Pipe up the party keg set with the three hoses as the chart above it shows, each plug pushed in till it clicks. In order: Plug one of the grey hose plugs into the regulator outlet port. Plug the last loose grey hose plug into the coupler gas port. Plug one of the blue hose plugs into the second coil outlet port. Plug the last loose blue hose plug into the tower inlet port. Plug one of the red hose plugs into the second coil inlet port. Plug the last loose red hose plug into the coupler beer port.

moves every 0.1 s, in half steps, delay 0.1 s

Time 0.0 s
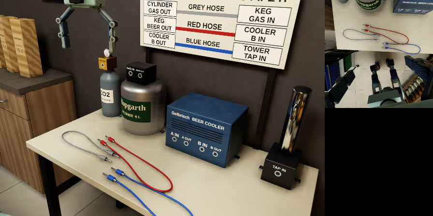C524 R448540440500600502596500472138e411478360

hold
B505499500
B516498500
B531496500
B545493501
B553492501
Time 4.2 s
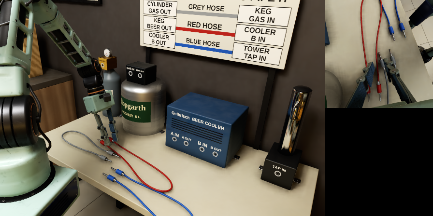C524 R454632468529593479441500419030e408500431

hold
hold
hold
R495514496500496500493
R488530493500492500492
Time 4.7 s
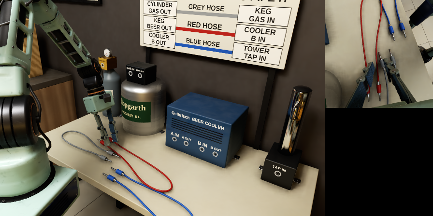C524 R454632467529593479441500419030e408500431

R488534493
R495530496500496500500
R499526498
R499522498
R498518497
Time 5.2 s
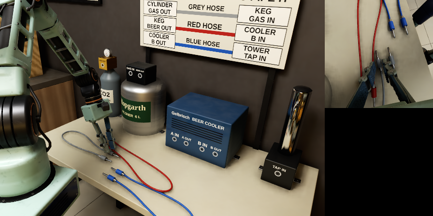C524 R452640466530593480445500416022e406504434

R497514495
R498508497
hold
hold
R500500500500500500478
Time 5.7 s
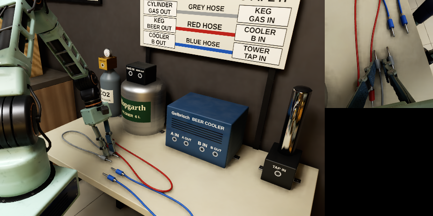C524 R452643465530593480445500417022e406505435

hold
hold
hold
R500496500
R500476500
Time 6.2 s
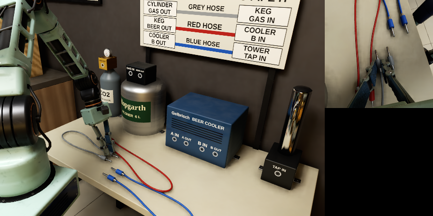C524 R452642465530593480445500417015e406505435

R500454500
R500444500
R500448500500500500500
R500468500
hold
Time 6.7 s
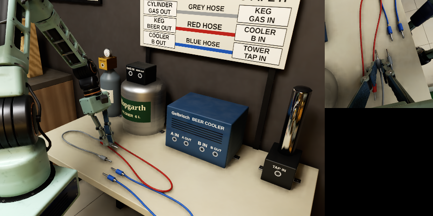C524 R452631466530594481445501416015e406498429

hold
hold
R491484516500490500500
R480466535500476500500
R471446554500462500500
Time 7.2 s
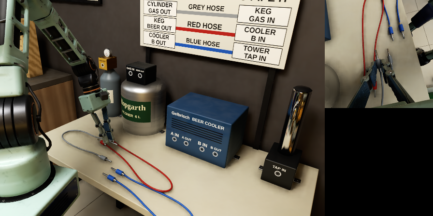C524 R451628468531593482450500414015e406497427

R464432568500452500500
R459424574500446500500
R453422580500442500500
R451420584500440500500
R449418588500438500500
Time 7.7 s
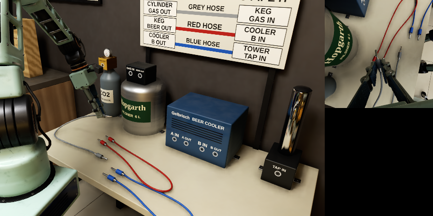C524 R440609487536593499496500400015e405491419

R447422589500438500500
R445424590500440500500
R440426594500440500500
R438430593501440502500
R434434596501438502500
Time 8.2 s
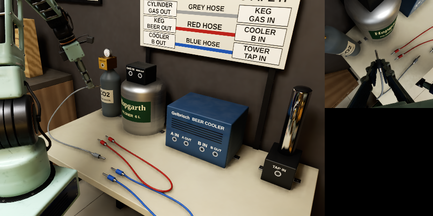C524 R424587512531593518551499414015e406489418

R438440593503440501500
R466460589503454501500
R500476585501468502500
R525496565501482502500
R531506542
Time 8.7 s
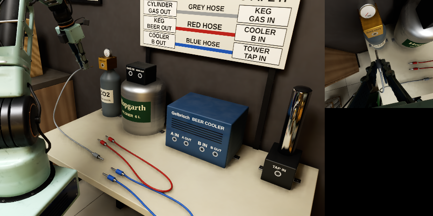C524 R416576536520594529582500443015e409497428

R520506518
R506502505
hold
hold
hold
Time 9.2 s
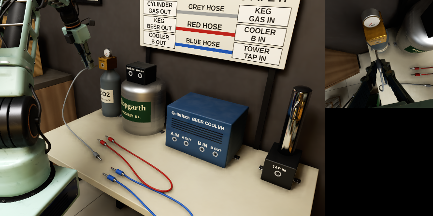C524 R419577539520593530583500444015e412501433

hold
hold
hold
hold
hold
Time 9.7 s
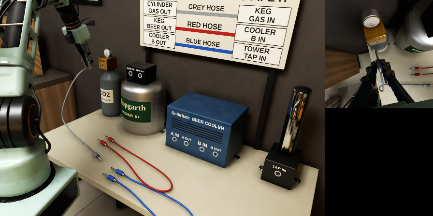C524 R419577539520593530583500444015e412501432

hold
hold
hold
hold
hold
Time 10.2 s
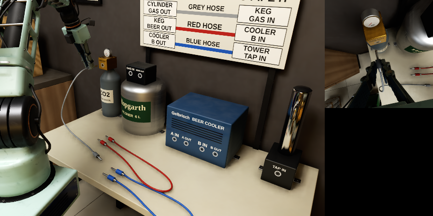C524 R419577539520593530583500444015e412501432

hold
R512500504
R523498506
R527500511
R522500514
R516500516
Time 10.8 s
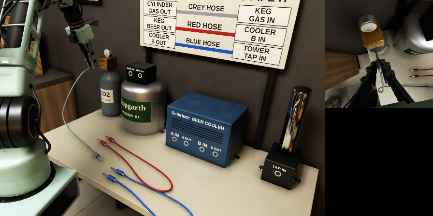C524 R423577541520593530583500444015e414502434

R512500514
hold
hold
R500500500
hold
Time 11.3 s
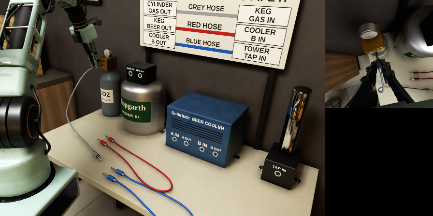C524 R426577543520593530583500444015e415504436

R501500502
R506500508
R513500515
R516500520
R519500524
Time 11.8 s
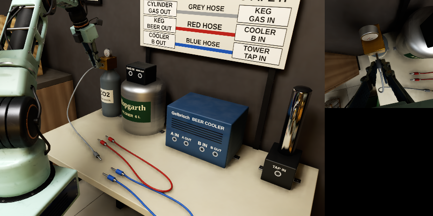C524 R427577545520594529583500444015e415506438

R519498524
R521498527
R517498522
hold
R504498502
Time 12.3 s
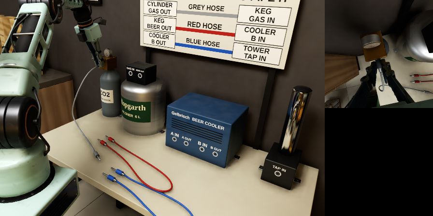C524 R429576548519594528583500444015e417512442

R499498496
R498498494
hold
hold
hold
